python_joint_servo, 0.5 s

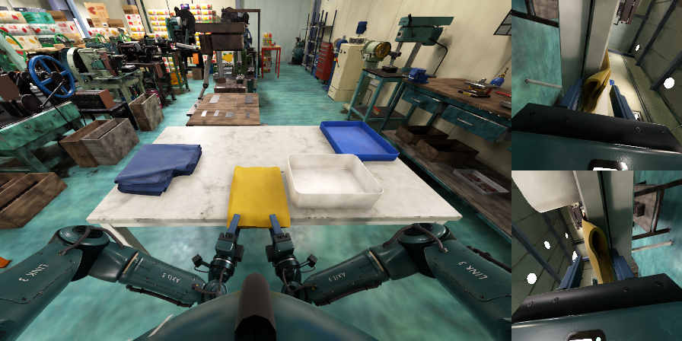R joints 54 26 -121 104 -50 -89 30, 439 -57 1, 98 21 -2, -2 0 -100, 50. L joints 53 28 -120 105 -50 -88 29, 440 62 1, 98 -20 -2, 2 0 100, 50. Torso joints 367. Base. Head 0 40. Camera 115 0 505, 77 0 -64, 0 -100 0
right.servo_j([0.940, 0.458, -2.115, 1.817, -0.866, -1.558, 0.521])
right.gripper.move(0.050)
left.servo_j([0.927, 0.481, -2.095, 1.826, -0.877, -1.543, 0.508])
left.gripper.move(0.050)
torso.move(0.367)
base.move(0.000, 0.000, 0.000)
head.move(-0.001, 0.697)

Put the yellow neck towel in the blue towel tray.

right.servo_j([0.947, 0.473, -2.112, 1.859, -0.865, -1.571, 0.497])
right.gripper.move(0.038)
left.servo_j([0.931, 0.490, -2.093, 1.859, -0.883, -1.556, 0.486])
left.gripper.move(0.038)
head.move(0.001, 0.697)
